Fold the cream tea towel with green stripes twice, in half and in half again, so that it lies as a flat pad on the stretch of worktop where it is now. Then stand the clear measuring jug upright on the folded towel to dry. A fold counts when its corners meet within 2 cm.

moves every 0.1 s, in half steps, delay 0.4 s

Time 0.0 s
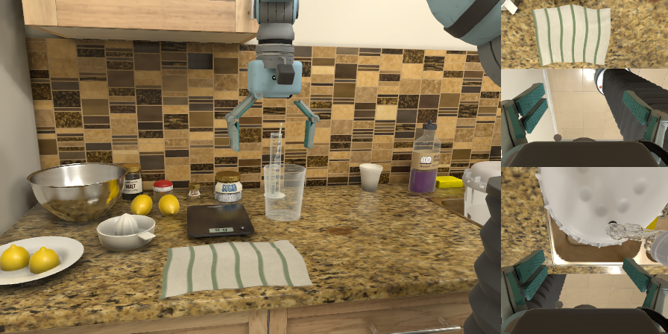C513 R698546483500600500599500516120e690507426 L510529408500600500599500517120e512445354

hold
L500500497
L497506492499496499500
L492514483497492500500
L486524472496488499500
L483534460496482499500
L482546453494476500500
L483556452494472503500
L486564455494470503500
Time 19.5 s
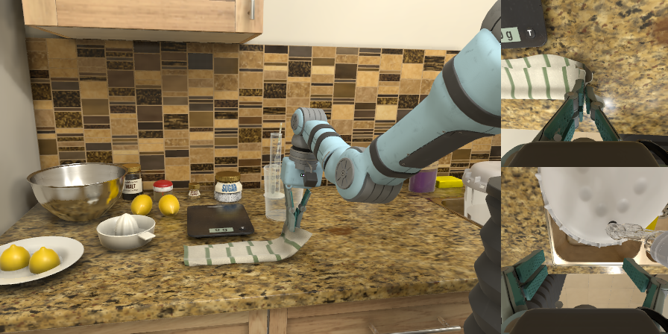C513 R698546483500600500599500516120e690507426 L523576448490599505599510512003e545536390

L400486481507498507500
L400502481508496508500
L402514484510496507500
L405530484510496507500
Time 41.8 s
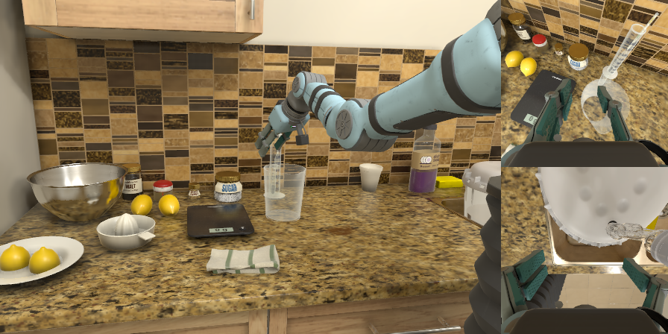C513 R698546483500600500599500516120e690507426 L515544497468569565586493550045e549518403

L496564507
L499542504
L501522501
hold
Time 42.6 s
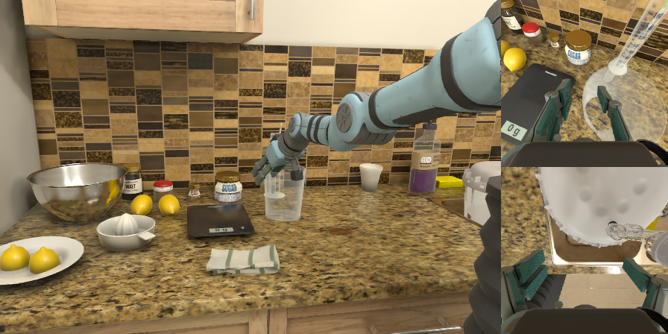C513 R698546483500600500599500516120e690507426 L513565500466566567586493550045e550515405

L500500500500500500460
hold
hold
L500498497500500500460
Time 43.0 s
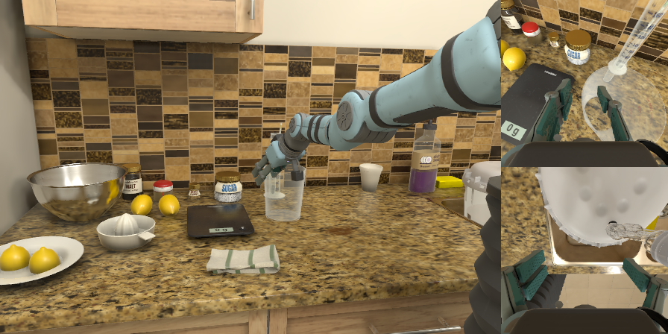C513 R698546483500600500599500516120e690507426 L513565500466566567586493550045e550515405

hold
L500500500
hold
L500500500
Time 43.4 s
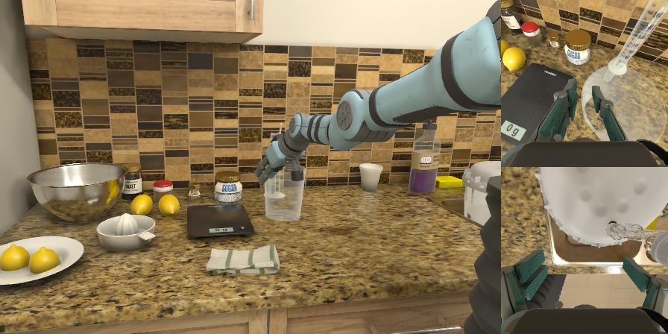C513 R698546483500600500599500516120e690507426 L513565500466566567586493550008e550515405

hold
hold
L497466497501498499500
L496436490501496499500
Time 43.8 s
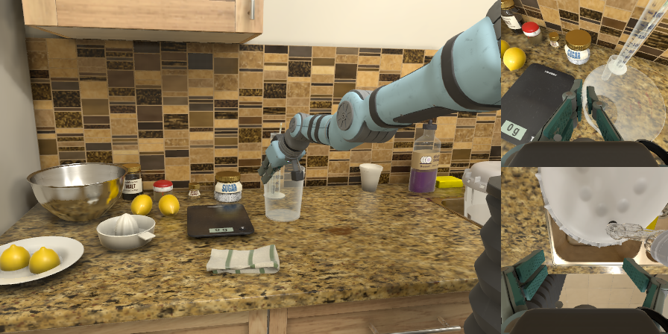C513 R698546483500600500599500516120e690507426 L513565500466566567586494550007e550515405

L486426466501494499500
L475444438501492501500
L466464415501492501500
L462486408500492500500
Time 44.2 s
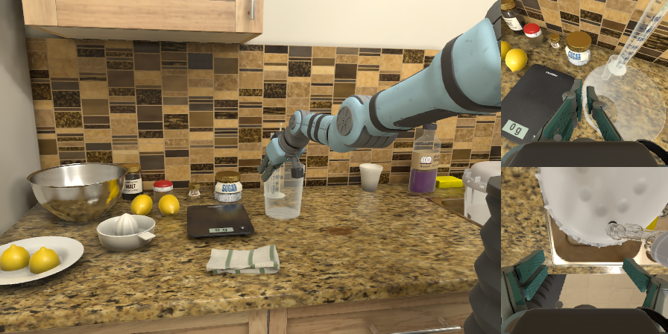C513 R698546483500600500599500516120e690507426 L513559499466566567586493551007e549519403

L459498405500492500500
L459500408500490500500
L461500407500490500500
L459498402497490500500
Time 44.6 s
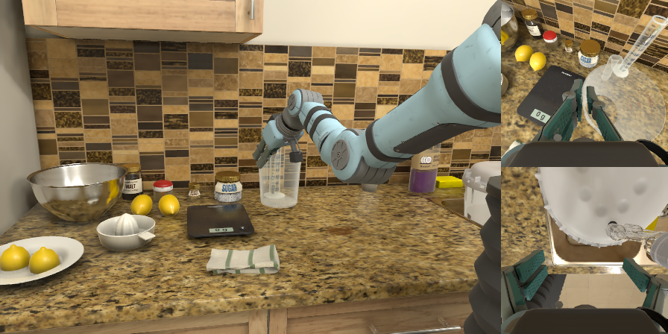C513 R698546483500600500599500516120e690507426 L507551483463566566584493555007e544533391

L461498404497492500500
L459498402500490500500
L458498404500490500500
L459500402500490500500
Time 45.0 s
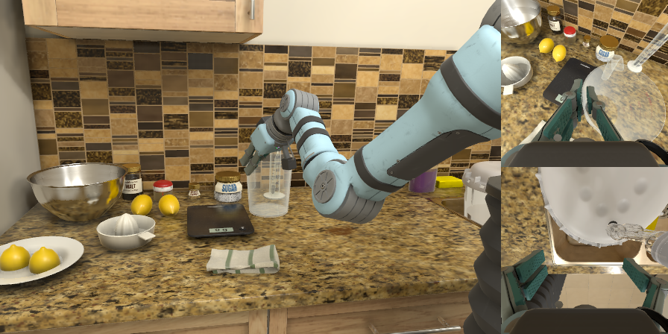C513 R698546483500600500599500516120e690507426 L499551464459565563580493559007e534541375

L461500404497492500500
L461506404497492500500
L468530422497494500500
L477552443499494499500
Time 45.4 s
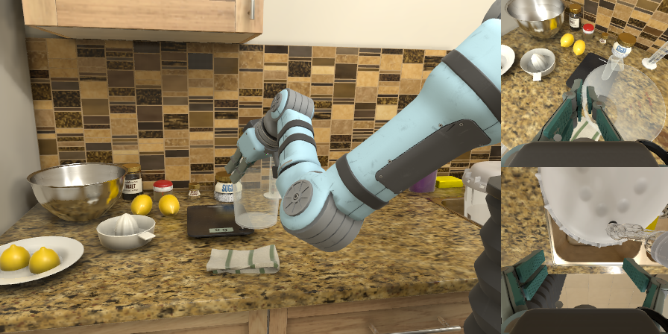C513 R698546483500600500599500516120e690507426 L492550445455565561577492564007e520539355

L487542467
hold
hold
L503498500
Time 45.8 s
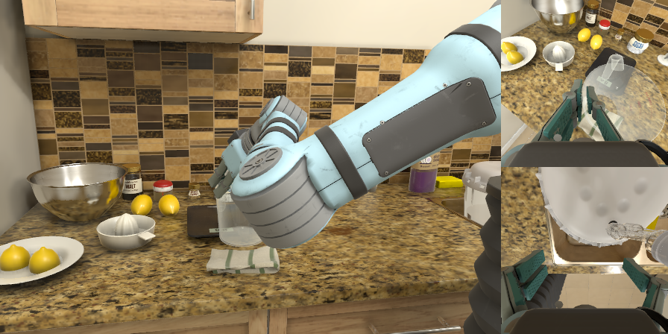C513 R698546482500600500599500516120e690507426 L485556429452565559574493567007e508527335

L503502497
L500512492
L500522489
L503522492
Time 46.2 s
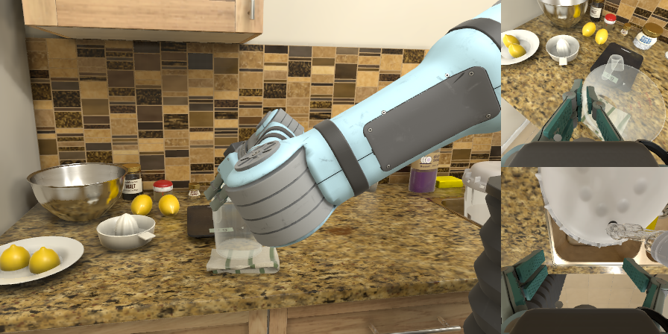C513 R698546483500600500599500516120e690507426 L485558427452566558573493568007e507526334

L507516496
L506510500
L506506500
hold
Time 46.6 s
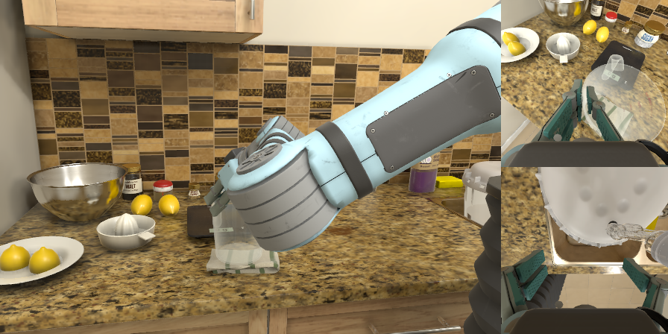C513 R698546483500600500599500516120e690507426 L485562426452566558573493568007e508527332

L503500500
hold
hold
L500500500500500500538
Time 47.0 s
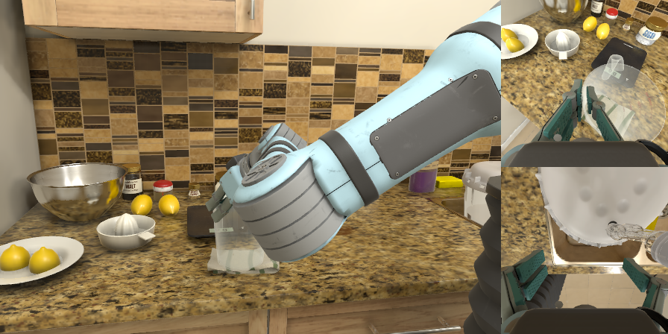C513 R698546483500600500599500516120e690507426 L486564426452566558573493568007e509529332

hold
hold
hold
hold
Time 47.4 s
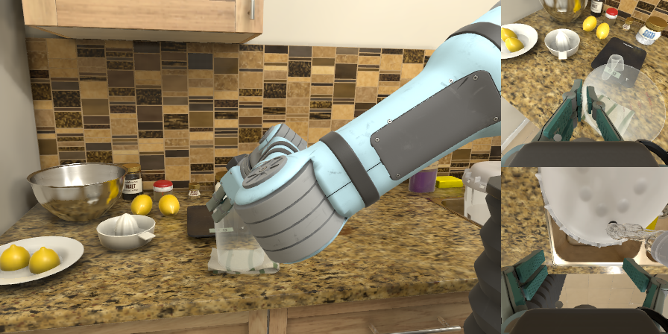C513 R698546483500600500599500516120e690507426 L486564426452566558573493568008e510529332

hold
hold
hold
L501494499
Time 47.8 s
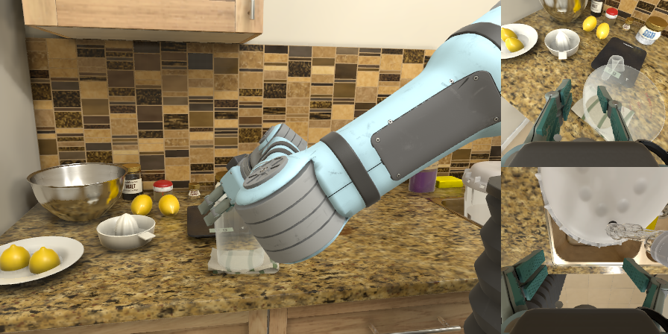C513 R698546483500600500599500516120e690507426 L486564426452566558573493568045e510529332

L504468496
L504438493
L506416492
L508412492
L507440493
L503478497
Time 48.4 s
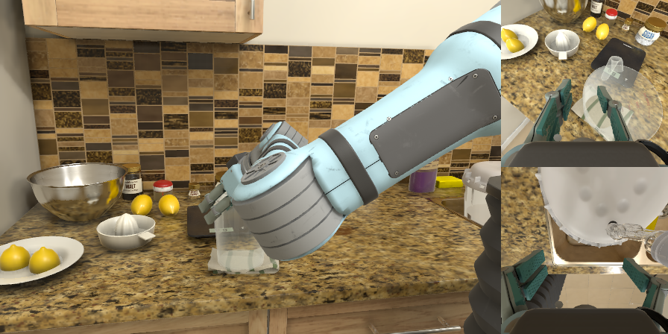C513 R698546483500600500599500516120e690507426 L486560425452566558573493568045e506523332

hold
L499500501
hold
hold
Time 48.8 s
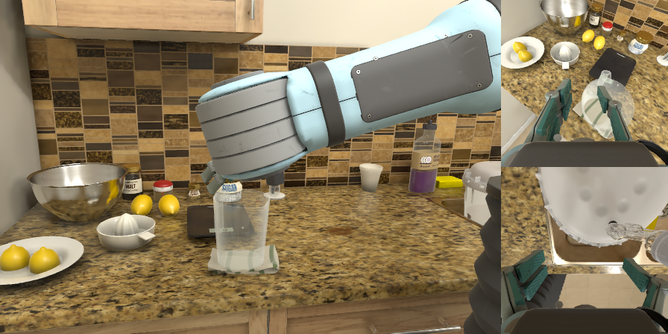C513 R698546483500600500599500516120e690507426 L488546424452566558573493568045e500508332

hold
hold
hold
hold
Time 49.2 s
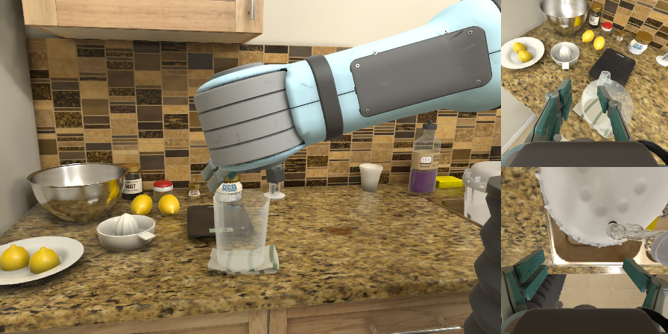C513 R698546483500600500599500516120e690507426 L487546424452566558573493568045e500508332

hold
hold
hold
hold
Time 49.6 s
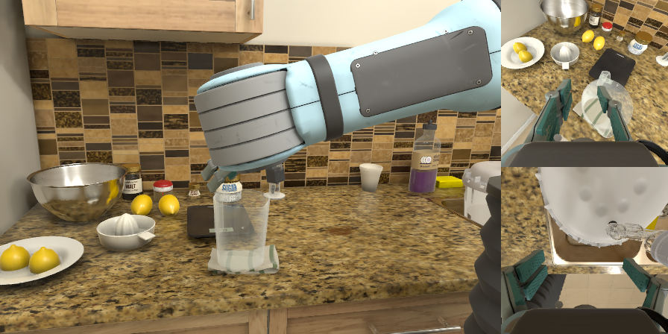C513 R698546483500600500599500516120e690507426 L488546424452566558573493568045e500508332

hold
hold
hold
hold
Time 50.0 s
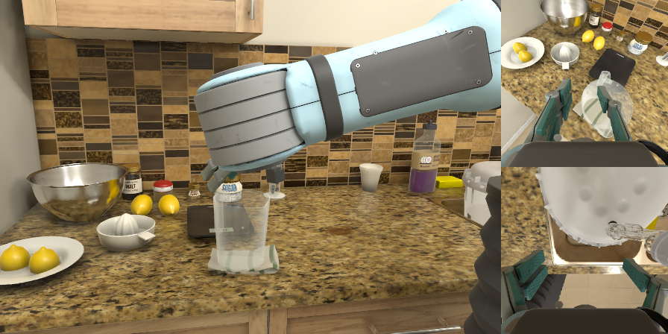C513 R698546483500600500599500516120e690507426 L488546424452566558573493568045e500508332

done
